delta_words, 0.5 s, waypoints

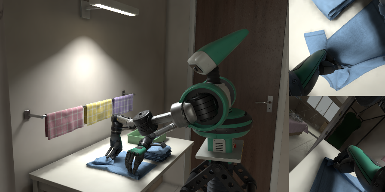R -45 563 1204, -26 86 -45, -40 -52 -76, 0, tips 14 41 124, 22 52 126, 2 48 126, -12 47 121, -28 48 109. L -174 561 1358, -37 63 -69, -30 -78 -55, 0, tips 13 -51 123, 22 -46 124, 0 -53 128, -13 -47 122, -28 -49 109. Base. Camera 1414, 0 15 99, 100 -1 0

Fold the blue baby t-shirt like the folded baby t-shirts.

R down 2 tipaway 0t507539478i496475488m503488493r500500500l500500500 L right 2 down 2 away 4t508466479i496520490m505517491r500499500l500500500 B500500500
